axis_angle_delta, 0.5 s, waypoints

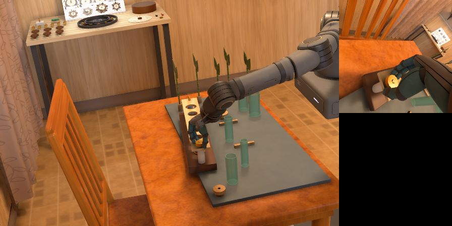R 582 197 110, 0 -1 -100, 47 -88 1, 32, tips 13 17 105, 18 61 105, 3 62 105. Base. Camera 752 1483 845, -6 -90 -43, -99 12 -11

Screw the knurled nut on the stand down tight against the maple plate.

position: 0.0 0.0 0.0; rotation: 0.63 -0.20 0.75 0.7; gripper: 4.8; thumb: 0.0 -0.8 0.0; index: -0.1 0.8 0.0; middle: 0.0 0.7 0.0
base: 0.0 0.0 0.0
